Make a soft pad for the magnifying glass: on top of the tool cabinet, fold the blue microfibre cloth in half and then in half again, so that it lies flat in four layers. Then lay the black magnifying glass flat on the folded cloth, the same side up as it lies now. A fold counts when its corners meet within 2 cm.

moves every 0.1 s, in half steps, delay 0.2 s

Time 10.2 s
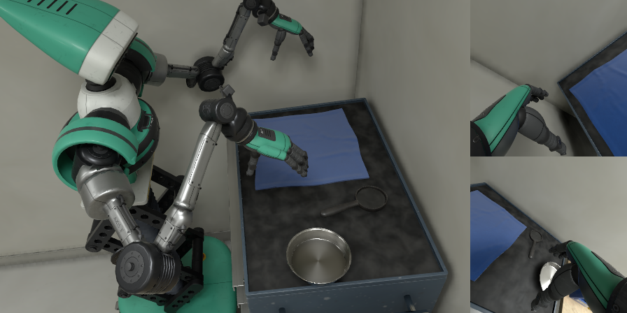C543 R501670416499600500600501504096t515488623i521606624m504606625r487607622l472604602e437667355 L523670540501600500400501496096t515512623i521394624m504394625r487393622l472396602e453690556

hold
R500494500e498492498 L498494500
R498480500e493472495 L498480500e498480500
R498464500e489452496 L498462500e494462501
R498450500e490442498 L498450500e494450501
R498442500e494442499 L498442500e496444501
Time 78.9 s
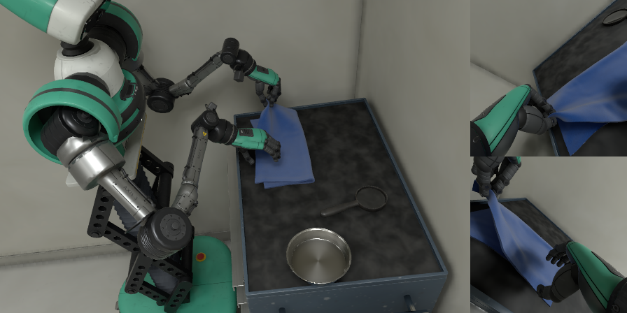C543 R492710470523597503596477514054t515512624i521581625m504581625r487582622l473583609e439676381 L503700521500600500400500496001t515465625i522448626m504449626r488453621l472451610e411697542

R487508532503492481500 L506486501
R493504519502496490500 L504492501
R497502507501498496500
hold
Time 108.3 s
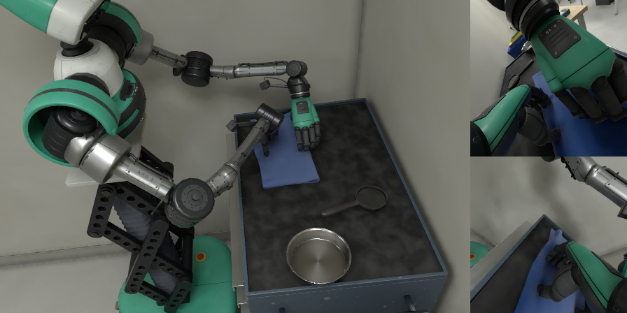C543 R494718489500600500492500600050t515514625i521579625m504579625r487579622l473581609e452671396 L523717489500600500492500600050t515486624i521421626m504421626r487421622l472419609e447675541

Rt500505500i500495500m500495500r500495500l500495500 Lt500495500i500505500m500505500r500506500l500506500
Ri500495500m500495500r500495500l500495500 Li500505500m500505500r500506500l500506500
Rt501505500i500495500m500495500r500495500l500495500 Lt500495500i500505500m500505500r500506500l500505500
Rt501505500i500495500m500495500r500495500l500495500 Lt500495500i500505500m500505500r500506500l500505500
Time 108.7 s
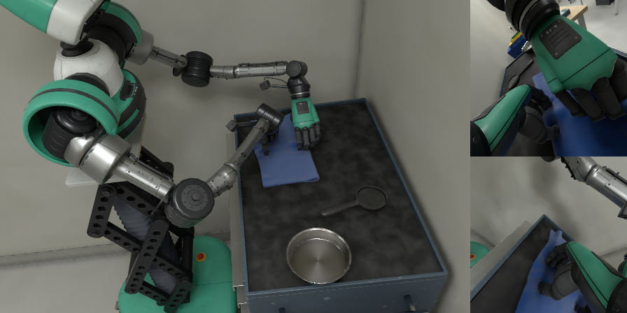C543 R494718489500600500492500600039t514519625i521573625m504573625r487573622l473574609e452671396 L523717489500600500492500600039t515481625i521427625m504427625r487429622l472427609e447675541

Rt500505500i500495500m500495500r500495500l500495500 Lt500495500i500505500m500505500r500506500l500505500
Rt500506500i500495500m500495500r500495500l500495500 Lt500495500i500505500m500505500r500506500l500505500
Rt500506500i500495500m500495500r500495500l500495500 Lt500494500i500505500m500504500r500506500l500505500
Rt500506500i500494500m500495500r500495500l500495500 Lt500494500i500505500m500504500r500506500l500505500
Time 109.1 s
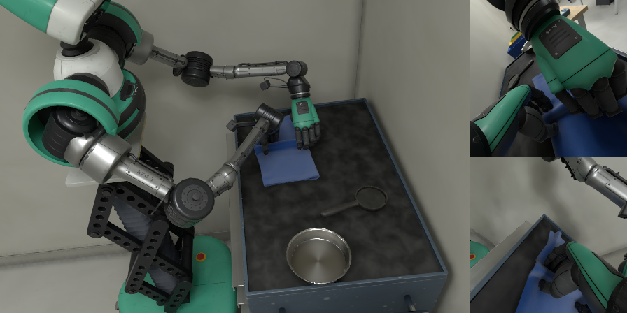C543 R494718489500600500492500600029t515523625i521567626m504567625r487567622l473568609e452671396 L523717489500600500492500600029t515477625i521433625m504433625r487436622l472433609e447675541

Rt500506500i500494500m500495500r500495500l500495500 Lt500494500i500505500m500504500r500506499l501505500
Rt500506500i500494500m500495500r500495500l500495500 Lt500494500i500505500m500504501r500506499l501505500
Rt501507499i500494499m500495500r500494500l500495500 Lt500493500i500506500m500504501r500506500l500505500
Rt501507499i500494499m500495500r500494500l500495500 Lt500493499i500506500m500505500r500505500l500505500
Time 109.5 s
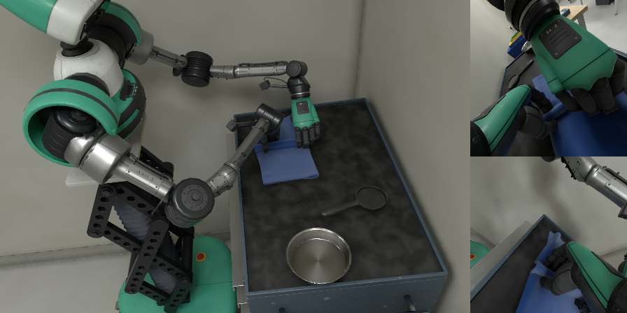C543 R494718489500600500492500600017t514529625i521560626m504561625r487560622l472561609e452671396 L523717489500600500492500600017t515471625i521438626m504438625r487444622l472440609e447675541

R502506500t501507499i500494500m500495500r500494500l500495500 Lt500492499i500507499m500506499r500505500l500505500
Rt500502500m500495500r500494500l500495500 Lt500492499i500508499m500506499r500505500l500505500
Ri500493499m500494499r500494500l500495500 Lt500497499m500505500l500505500
Ri500492498m500494499r500494499l500495500 Li500502499m500506500l500504500
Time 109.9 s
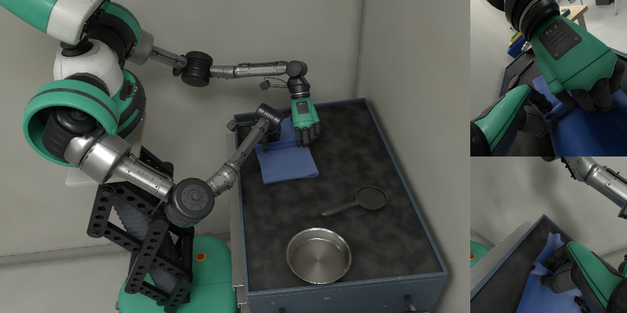C543 R494718489500600500492500600009t515532625i521556626m504556626r487553622l472555609e452671397 L523717489500600500492500600009t515467625i521443626m504443625r487450622l472446609e447675541

Rt501503499m500494499 L501508504m500506500
Ri499498500m500494500 Lt500494499i500502499m500502499
Rt501510498i499497499m501499499 Lt500488497i500507498m500502498
Rt501516496i499494498m501498498 Lt501483495i499509497m500503497
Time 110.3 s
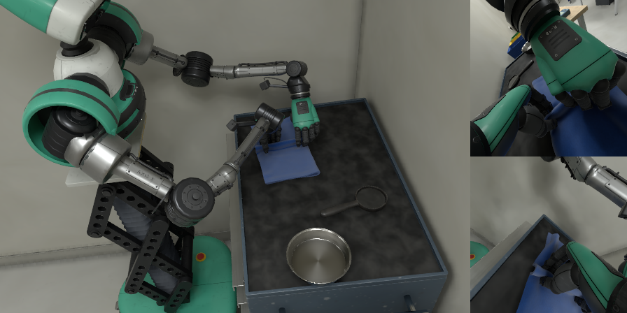C543 R494718489500600500492500600008t514529626i522552626m503552626r487548622l472549609e452671397 L523717489500600500492500600009t515469625i521444626m504447627r487453622l472451609e447675541

Rt502521494i499491496m501496497 Lt501480494i499511497m500505498
Rt502522494i499490496
Li499510496m501505498
Lt502481494i499510496m501506498
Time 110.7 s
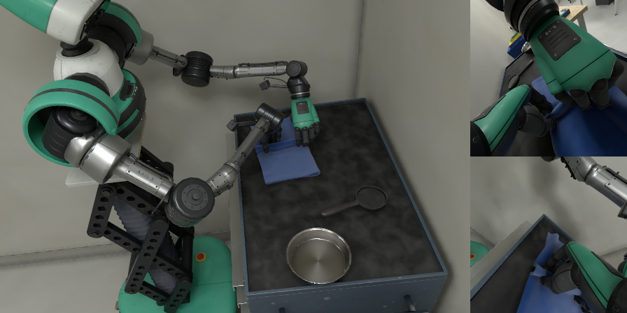C543 R495718489500600500492500600006t514531625i521552626m504552626r487548622l472549609e453671397 L523717489500600500492500600006t515467625i521446626m504446626r487453622l472451609e447675541

Rr501499500
R498506500
L500508502
hold
R498506502
L500508502
L500508500
hold
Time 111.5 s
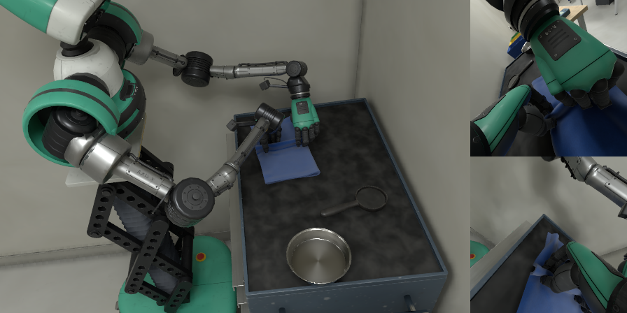C543 R495718489500600500492500600006t514531625i522552626m504552626r487548622l472549609e453671397 L523717489500600500492500600006t515467625i521446626m504446626r487453622l472451609e447675541

R498506502
hold
L502508500
hold
hold
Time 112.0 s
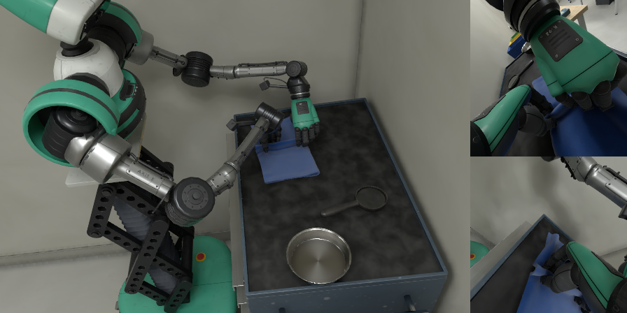C543 R494718490500600500492500600006t514531625i522552626m504552626r487548622l472549609e453671397 L523717489500600500492500600005t515467625i521446626m504447626r487453622l472451609e447675541

R500506502
L500508500
R498506502
hold
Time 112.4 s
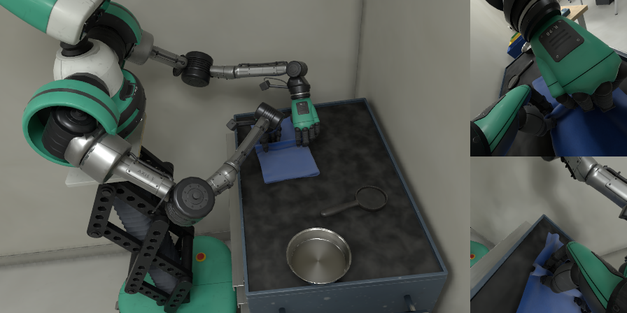C543 R495718490500600500492500600006t514531625i522552626m504552626r487548622l472549609e453671397 L523717489500600500492500600005t515467625i521446626m504447626r487453622l472451609e447675541

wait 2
R498494500 L500496502
R498480502 L500482502
R499464504 L501466504
R499452506 L501452506
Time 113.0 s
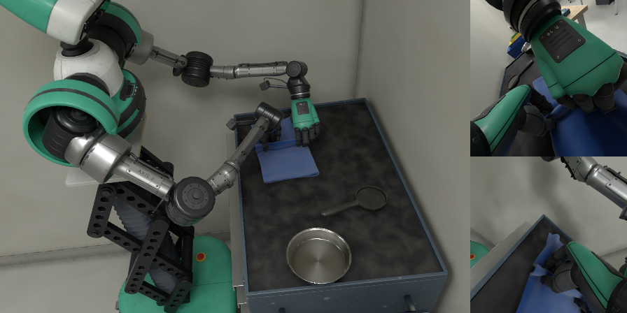C543 R494718490500600500492500600006t514532625i522552626m504552626r488548622l472549609e453671397 L523717488500600500492500600005t515467625i521446626m504447626r487453622l472451609e447675541

R495440509 L497442508
R492432511 L494434511
R490426514 L492426513
R490422516 L492422515
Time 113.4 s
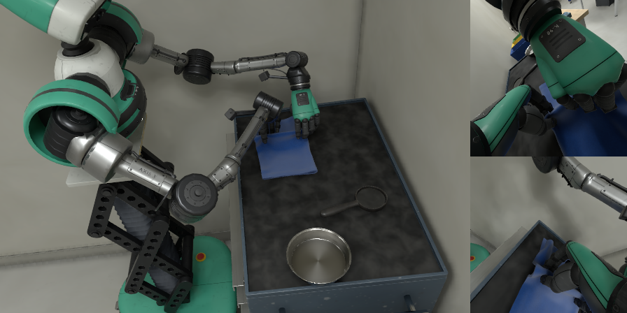C543 R494709491500600500492500600006t514532625i522552626m504552626r487548622l472549609e455668397 L523708490500600500492500600005t515467625i521446626m504446626r487453622l472451609e448673543

R490420518e522466511 L492420515
R488422518 L490422518
R487424520 L491420520
R487426520 L491424520
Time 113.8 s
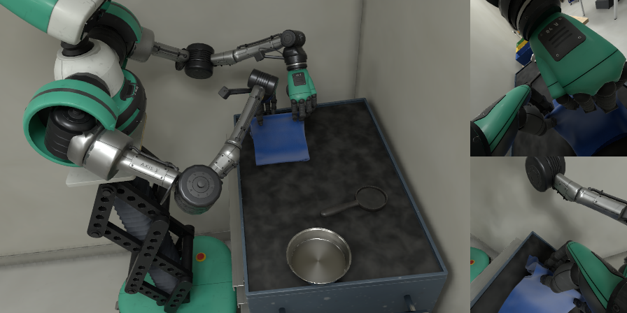C543 R492692494500600500492500600006t514532625i522552626m504552626r487548622l472549609e459663399 L521692493500600500492500600005t515467625i521446626m504446626r487453622l472451609e449670546

R490436518 L492434517
R494450513 L494450515
R495472507 L497472508
hold
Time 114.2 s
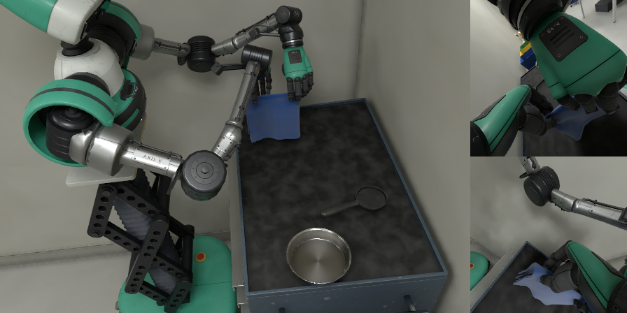C543 R490677498500600500492500600005t514532625i522552626m504552626r487548623l472549609e463656403 L519677496500600500493500600005t515466625i521446626m504446626r487453622l472451609e451665548

hold
hold
hold
hold
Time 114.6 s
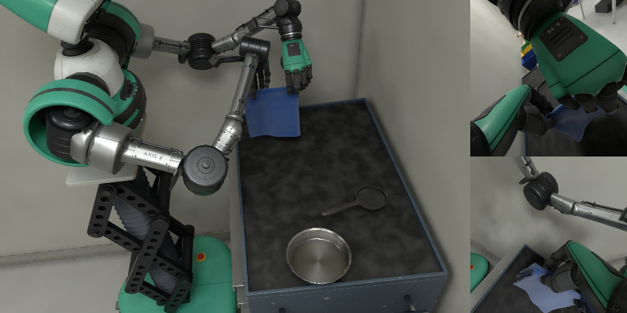C543 R490674499500600500492500600005t514532625i522552626m504552626r487548623l472549609e463655404 L518673497500600500493500600005t515466625i521446626m504446626r487453622l472451609e452664549

hold
hold
hold
hold
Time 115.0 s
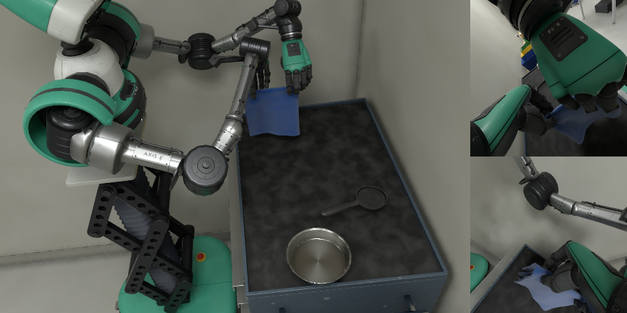C543 R490674499500600500492500600005t514532625i522552626m504552626r487548623l472549609e463655404 L518673498500600500493500600005t515466625i521446626m504446626r487453622l472451609e452664549

hold
hold
hold
hold
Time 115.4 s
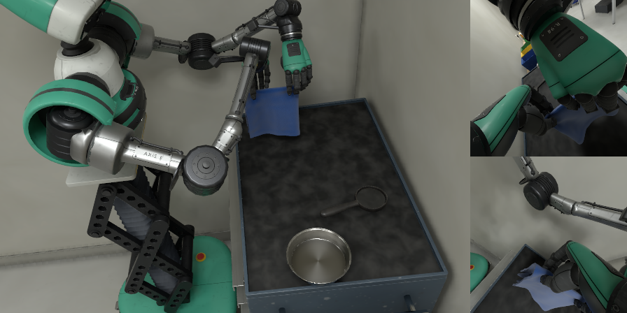C543 R490674499500600500492500600005t514532625i522552626m504552626r487548623l472549609e463655404 L518673497500600500493500600005t515466625i521446626m504446626r487453622l472451609e452664549

hold
hold
hold
hold
